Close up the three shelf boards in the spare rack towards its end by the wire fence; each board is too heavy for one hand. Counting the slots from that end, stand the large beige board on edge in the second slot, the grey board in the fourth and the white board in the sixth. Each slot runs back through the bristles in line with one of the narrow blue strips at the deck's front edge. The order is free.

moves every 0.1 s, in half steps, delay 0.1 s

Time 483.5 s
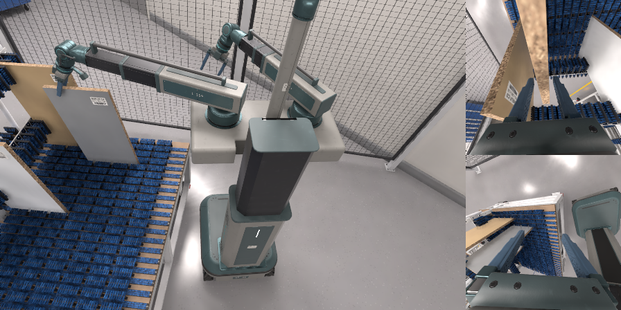C552 R488747566463592487588530464080e527689555 L331746513459591505489501401040e384689502

L595484489502500511500
L599484490501500513500
L597484490501500513500
L597484490502500511500
L597484490502500511500
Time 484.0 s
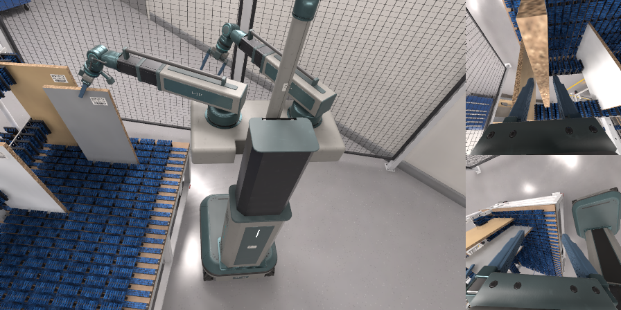C552 R488747566463592487588530464080e527689555 L356743510449586506489501401040e414689497

L591484490502500511500
L559488493501500506500
L523494497
hold
hold
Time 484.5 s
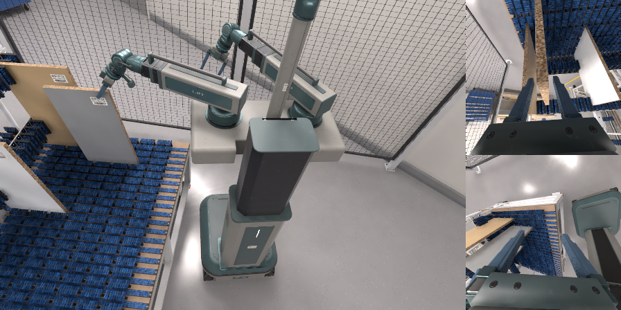C552 R488747566463592487588530464080e527689555 L371741509444583507489501401040e428689495

hold
hold
R502502499 L502502499
R502514499e500516500 L502514499e500516500
R502528499e500530500 L502526499e500530500
R502532499e500534500 L502530499e502534500
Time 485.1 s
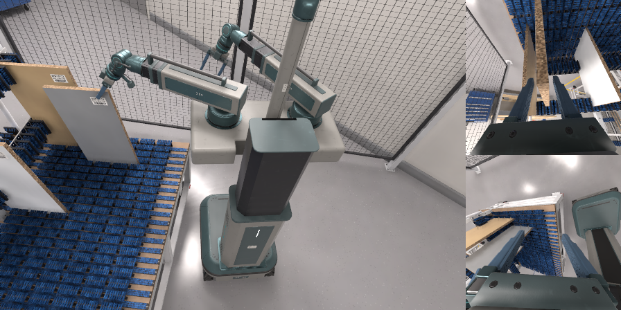C552 R488749566463592487588530464080e527692555 L370743509445583507489501401040e428692495

R502522499e500526500 L502522499e500526500
hold
R502498500
hold
L502496500
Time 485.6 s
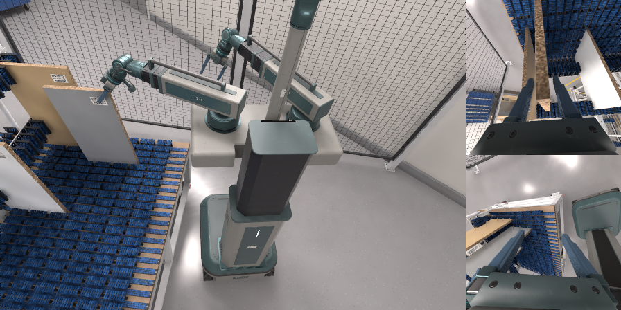C552 R488753566463592487588530464080e527695555 L370747509445583507489501401040e428695495

R502498499
L502494499500500502500
L502490499501500506500
L502488500501500506460
L502492500501500504500
hold
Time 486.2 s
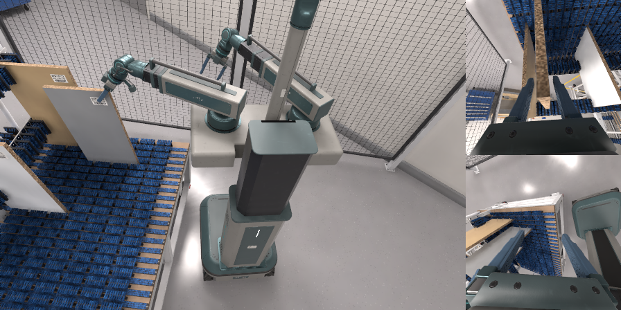C552 R488753566463592487588530464080e527695555 L370746509442581507489501401040e430695495

hold
hold
hold
hold
hold
hold
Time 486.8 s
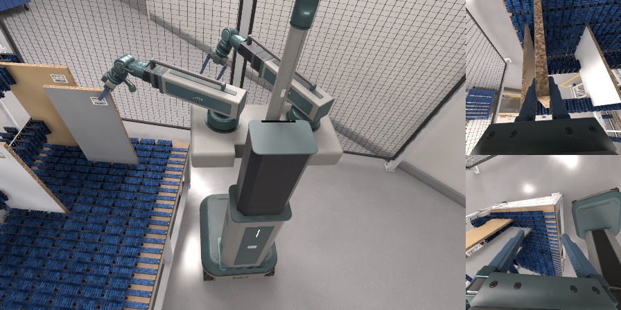C552 R488753566463592487588530464080e527695555 L370746509442581507489500401019e430695495

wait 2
L490498500
L471502501500500498500
L439506504499500494500
L418510508500500490500
L404512508499500487500
L404514508499500487500
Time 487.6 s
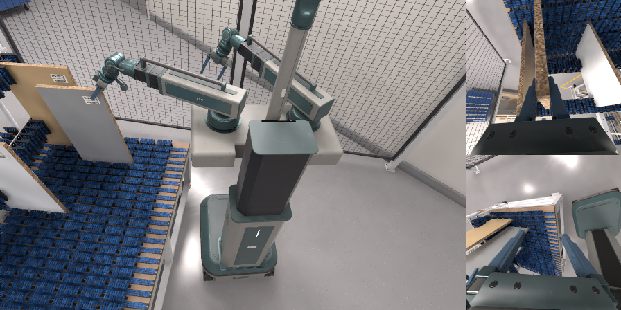C552 R488753566463592487588530464080e527695555 L357747510445583506489501401018e411695498

L406514509499500485500
L408512507499500485500
L408512507499498485500
L410512508499500485500
L408512509499500485500
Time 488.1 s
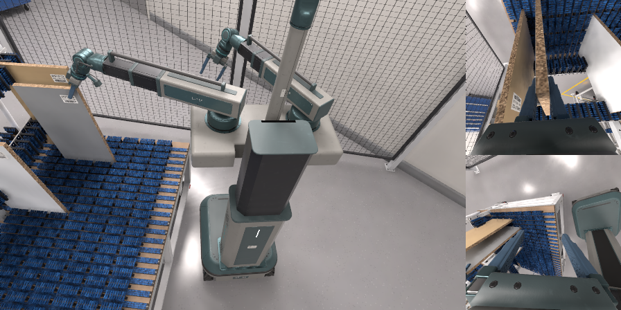C552 R488753566463592487588530464080e527695555 L331751513454589505490501401018e381695502

L406512507499500485500
L408512507498498483500
L412512506498500483500
L437508506499500487500
L467502503
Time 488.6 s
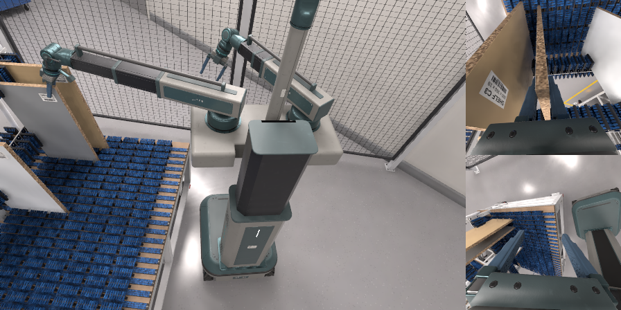C552 R488753566463592487588530464080e527695555 L307754515465594504489501401019e351695506

L490500500499498494500
L490500500
L492500498
hold
hold
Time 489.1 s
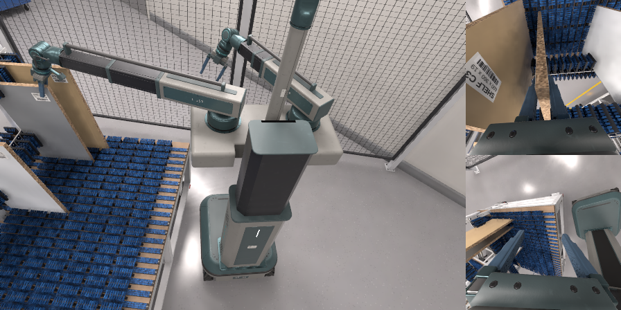C552 R488753566463592487588530464080e527695555 L303755516468595504490501401019e347695506

L500498498500500498526
hold
hold
hold
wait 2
L511494498500500502515
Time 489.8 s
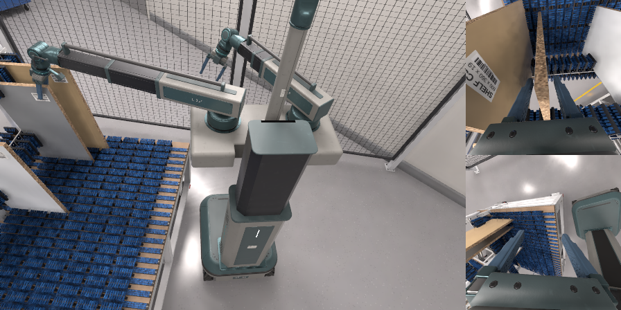C552 R488753566463592487588530464080e527695555 L303755516469595504490501401045e346695506

L534492496501500506500
L559488493502500509500
L576486491502500511500
L576486491501500513500
L574486492501500513500
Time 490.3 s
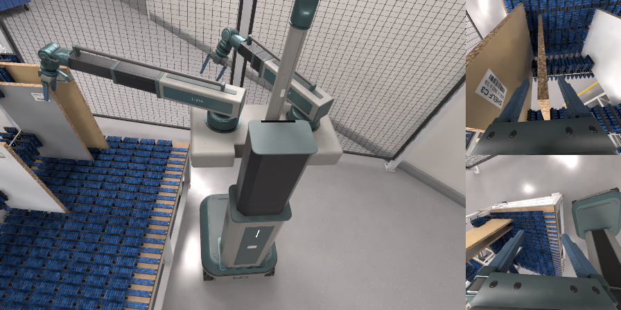C552 R488753566463592487588530464080e527695555 L315754514463593505490501401060e364695504

L569486493502500511500
L544490496500500508500
L517494498
hold
hold
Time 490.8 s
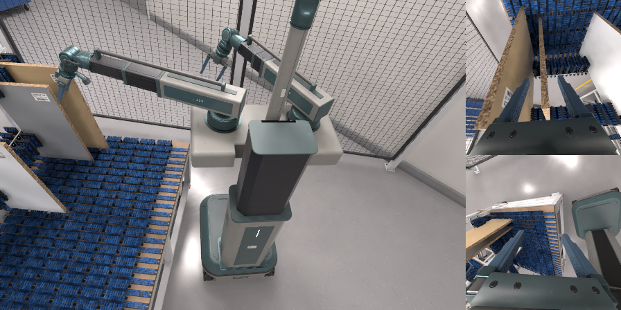C552 R488753566463592487588530464080e527695555 L326752513457590505490501401060e376695503

hold
R502504499e500506500 L504502499e500506500
R502516499e500518500 L502514499e500518500
R502528499e500532500 L502528499e498532500
R502540499e498540500 L502538499e496540499
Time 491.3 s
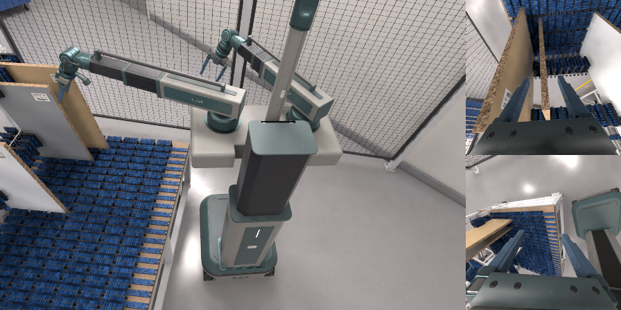C552 R488755566463592487588530464080e527699555 L326754513457590505490501401060e376699503

R502550499e496544499 L502548499e494544501
R502558499e492546498 L502558499e487546501
R502554500e494546499 L502554499e492546500
R502554500e496546501 L502552499e496546501
R502552499e500546500 L502550499e498546500
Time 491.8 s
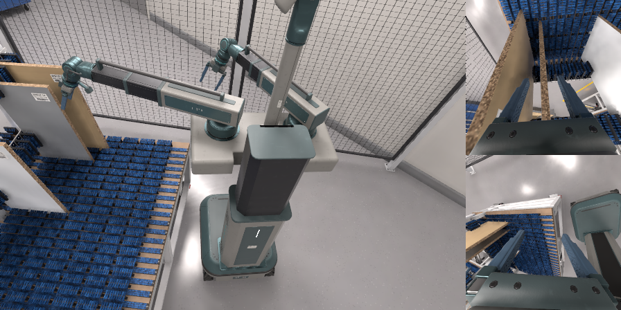C552 R488768566464593487589529464080e527711555 L326767513458591505490501401060e376711503

R502554499e498546500 L502552500e496546501
R502552499e498546500 L502550500e496546501
R502552499e498546500 L502552499e498546500
R502554499e498546500 L502552499e496546499
R502552500e498546501 L502552499e496546499
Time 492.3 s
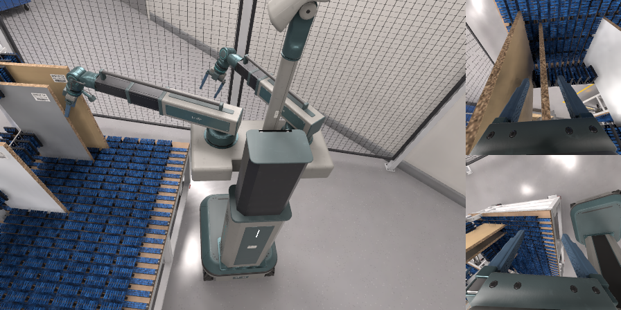C552 R488780566464593487589529464080e527723555 L326779513459591505490501401060e375723503

R502552500e498546501 L502552499e498546500
R502552499e498546500 L502550499e498546500
R502550499e500546500 L502548499e498546500
R502542499e504546501 L502540499e504546499
R502530500e503536503 L502528500e504536499
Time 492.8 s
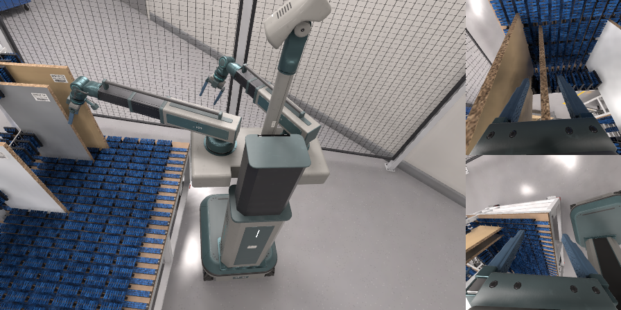C552 R488793566464592487589530464080e527736555 L326792513458591505490501401060e376736503

R502514499e502518500 L502512500e500518500
hold
hold
hold
hold
L500494475500500502500
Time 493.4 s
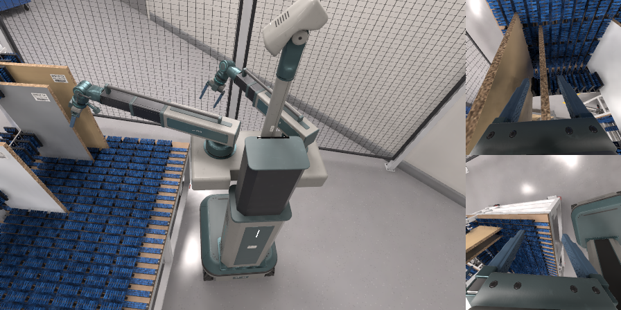C552 R488796566463592487588530464080e528738555 L326795513457590505490501401060e377738503

L495492450501500504500
L494488421503500507500
L493486404502500509500
L492484393500500510500
L490484391500500510500
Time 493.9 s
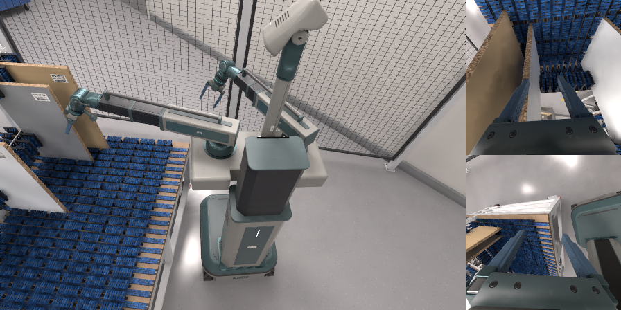C552 R488796566463592487588530464080e527738555 L324793496452588506489501401060e379738485

L491484389500500510500
L491484389502500511500
L490484391502500511500
L490484391500500510500
L490482391500498510500
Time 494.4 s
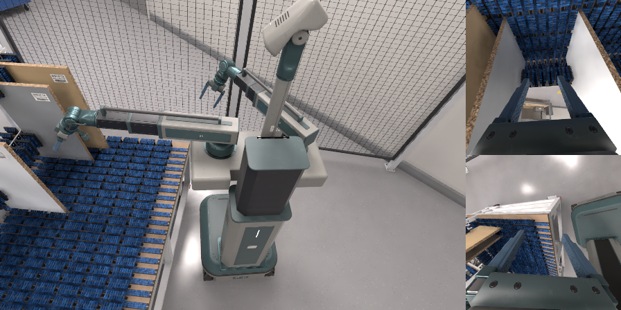C552 R488796566463592487588530464080e528738555 L321790468444583507489501401060e381738461

L490482391502498511500
L490482391502500511500
L491482389500500510500
L492482393500500510500
L493482404500500508500
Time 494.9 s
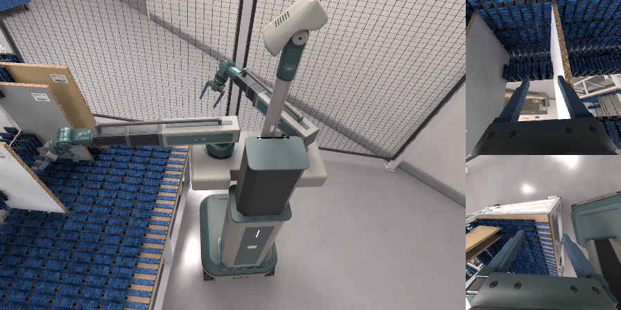C552 R488796566463592487588530464080e527738555 L317787439437577508489501401060e382738437

L496488439501500506500
L499492477
hold
hold
hold
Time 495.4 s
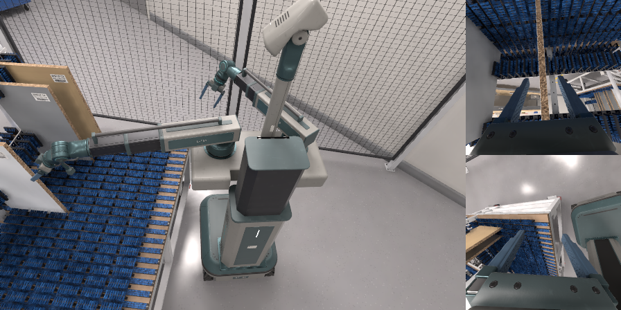C552 R488796566463592487588530464080e527738555 L316785429434575508489501401060e382738430

hold
L501496502
hold
L501496502
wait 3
L475500502499500498490
L443504505499500496485
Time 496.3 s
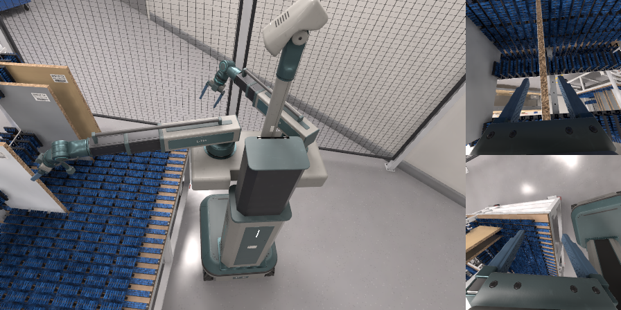C552 R488796566463592487588530464080e527738555 L315785429434575508489501401060e380738430

L418508508500500492500
L416508507500500492500
L445502506
hold
hold
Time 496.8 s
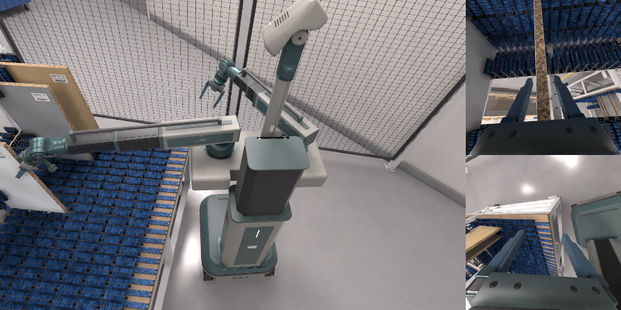C552 R488796566463592487588530464080e528738555 L299788431438578507489501401045e362738431

L504494499500500500460
L502496499500500500460
L502496499500500500469
hold
L502496500
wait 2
L506494499
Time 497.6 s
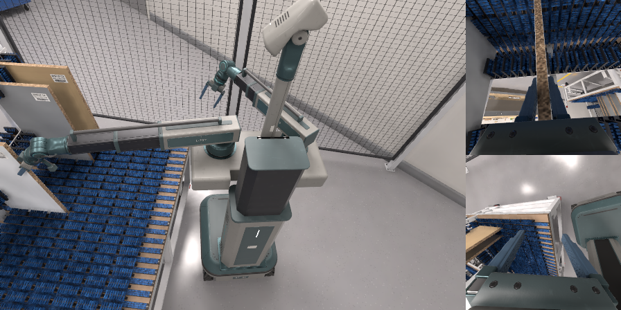C552 R488796566463592487588530464080e528738555 L299788431438578507489501401019e362738431

L513492497500500502500
L523490497501500504500
L536488496
L544486496501498504500
L550484495501498506500
R502496500 L557484495501500506500
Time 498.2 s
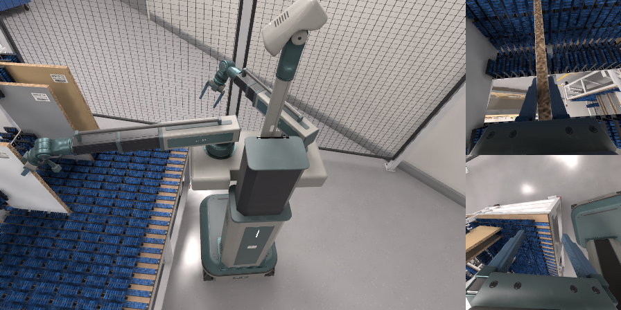C552 R488796566463592487588530464080e528738555 L305787430436577507490501401019e371738431

L563484492501500506500
L570482492500500508500
L576482491500500508500
L582482492502500509500
L582482490500498508500
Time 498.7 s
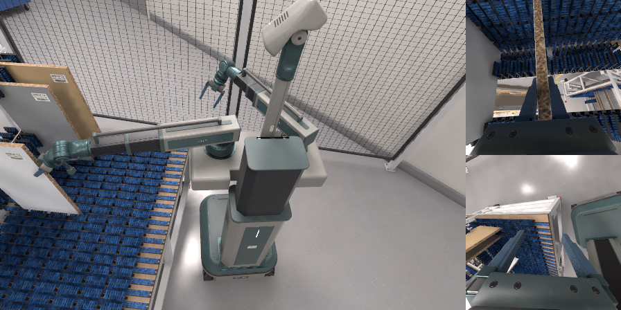C552 R488796566463592487588530464080e528738555 L321785429433573508489501401019e389738430

L582482490500498508500
L580482492502498509500
L578482493502500509500
L576482493500500508500
L567484493
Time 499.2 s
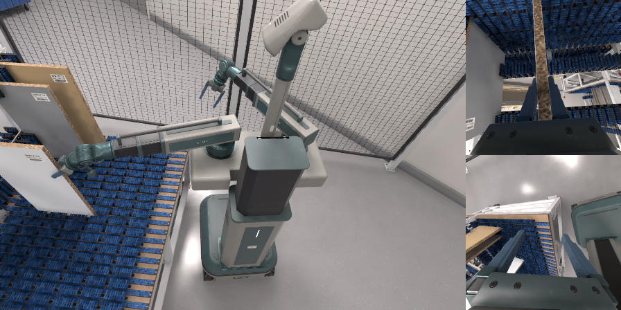C552 R488796566463592487588530464080e528738555 L340782427429570509489501401019e410738429

L557486493501498506500
L542488495
L531488497501500504500
L519490498
hold
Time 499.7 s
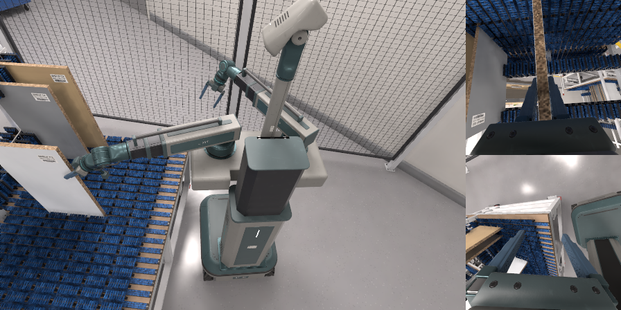C552 R488796566463592487588530464080e528738555 L350781426427567509489501401019e420738429

L506492499
hold
R502498500 L502496500500500500500
hold
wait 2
L504496499500500500525
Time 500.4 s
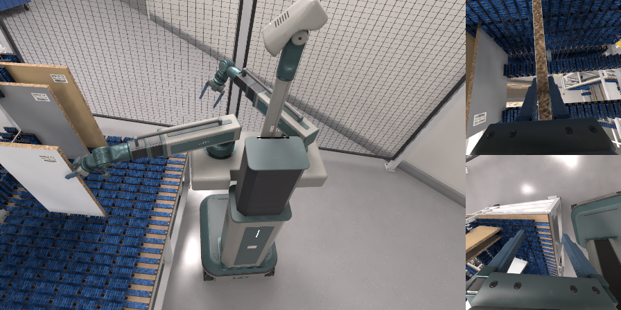C552 R488796566463592487588530464080e527738555 L350781426427567509489501401019e420738429

hold
hold
hold
hold
hold
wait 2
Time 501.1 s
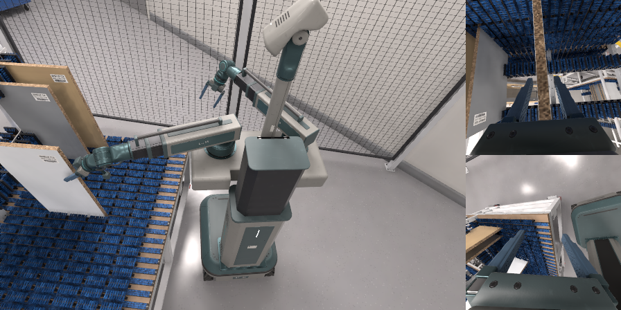C552 R488796566463592487588530464080e527738555 L351781426427567509489501401044e420738429

hold
L502496500
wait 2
R502496499
R502490499e502492500 L502488500e500492500
R502478500e500480500 L502478500e500480500
R502466500e500468500 L502464500e500468500
R502456500e502460500 L502454500e502460500
R502446500e504456501 L502444499e504456499
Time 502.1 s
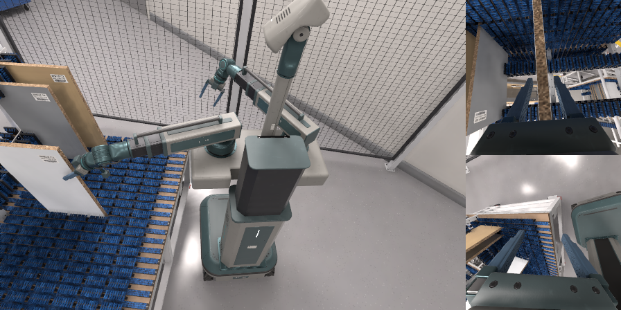C552 R488791566463592487588530464080e527732555 L351776426427567509489501401044e420732429

R502438500e510454502 L502436499e508454500
R504438499e508454502 L502438500e506454499
R502442499e504454501 L502444500e502454500
R502442500e502454500 L502444500e502454500
R502442500e500454500 L502444499e502454500
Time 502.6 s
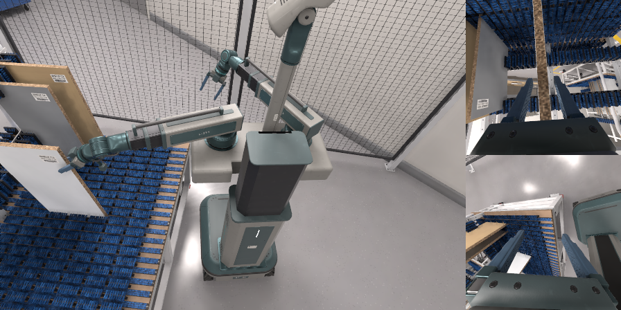C552 R488778566461591486588532464080e528720555 L351762426425566509489501401044e420720429

R502444500e500454500 L502446499e502454500
R502440499e502454500 L502442500e502454500
R502442499e502454500 L502444500e502454500
R502442500e502454500 L504444501e502454500
R502442500e500454500 L504444501e502454500
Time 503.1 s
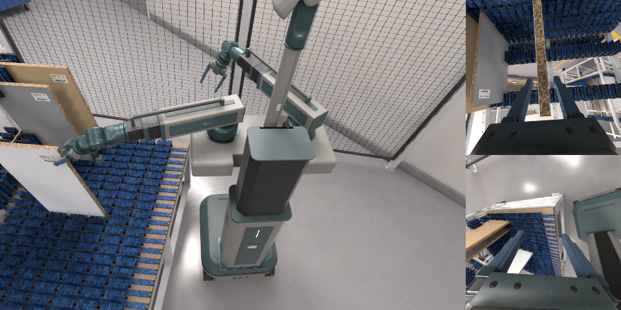C552 R488766566461591486588532464080e528707555 L350750426425566509489501401044e420707429

R502444500e500454500 L502444500e502454500
R502442499e502454500 L502444500e500454500
R502442499e500454500 L502446499e500454500
R502446500e500454500 L502448499e500454500
R502454500e494454499 L502456499e496454499
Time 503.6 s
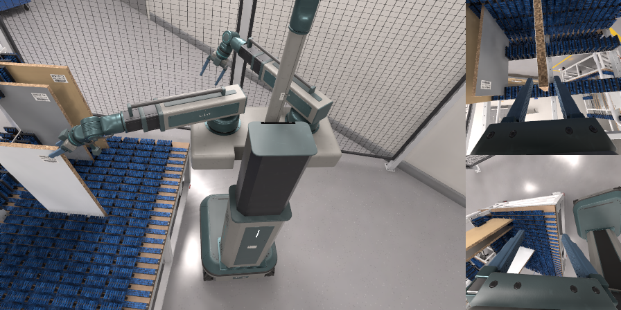C552 R488753566461591486588532464080e528695555 L351738426426566509489501401044e420695429

R502466500e494466499 L502468500e496466501
R502482500e498484500 L502482500e498484501
hold
hold
L500512500500500492500
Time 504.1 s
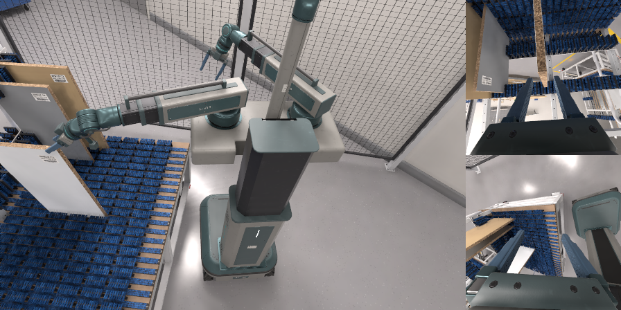C552 R488748566463592487588530464080e527690555 L350732426427568509489501401044e420690429

L496528501498500481500
L494536501498500475500
L494534501498500475500
L496532501498500475500
L496530501498500475500
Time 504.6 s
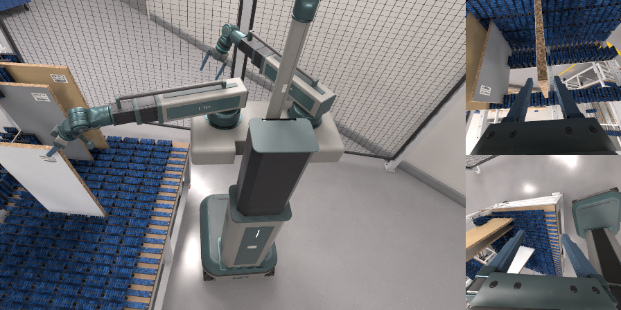C552 R488748566463592487588530464080e527690555 L349740426440580507489501401044e409690429

L496528499498500475500
L496526501498500475500
L494524501498500475500
L489520502498500475500
L465518502498500475500
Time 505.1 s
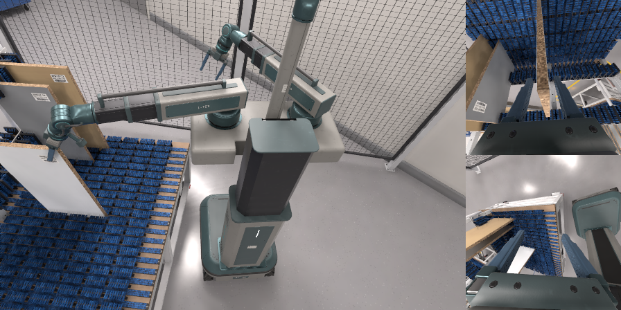C552 R488748566463592487588530464080e527690555 L347748426460591505489501401044e394690430

L437516506496500472500
L420514508496500472500
L416510509498500475500
L411504510500500484500
L401498510
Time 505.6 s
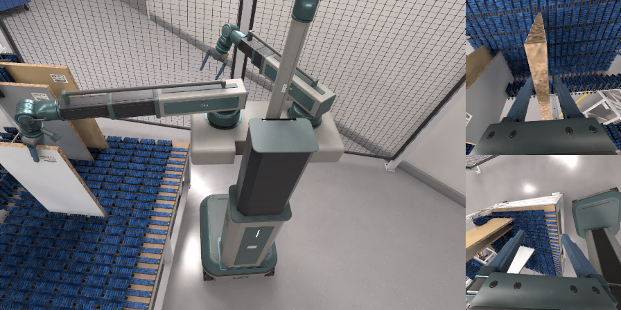C552 R488748566463592487588530464080e527690555 L329752428482598503489501401044e361690431

L395496511
L393496510
L393496510500500500500
L395496511
L393496510
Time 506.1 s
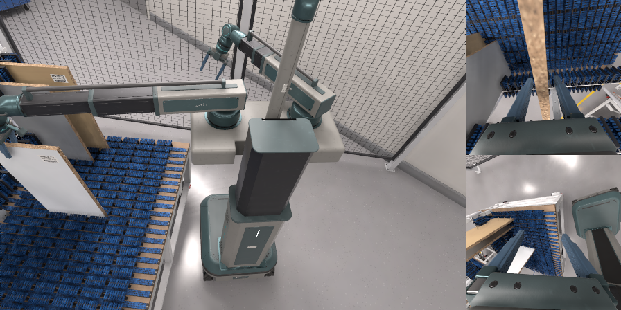C552 R488748566463592487588530464080e527690555 L301752431484599503489501401044e333690433

L401496510500500500500
L439496506
L479494501
hold
L504494499500500502460
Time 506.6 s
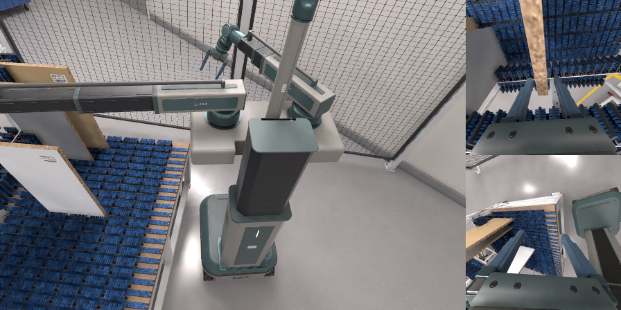C552 R488748566463592487588530464080e528690555 L284752433485599503489501401044e319690434

L502496500500500500460
L502496500500500500460
hold
hold
L502494499500500500466
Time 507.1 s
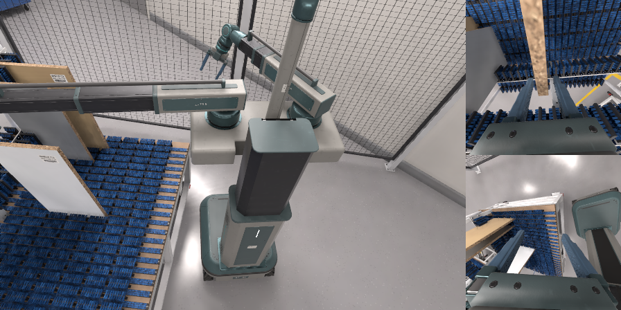C552 R488748566463592487588530464080e527690555 L284752433485599503489501401027e319690434

hold
hold
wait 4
L508494500
L515494499
L525494498500500502500
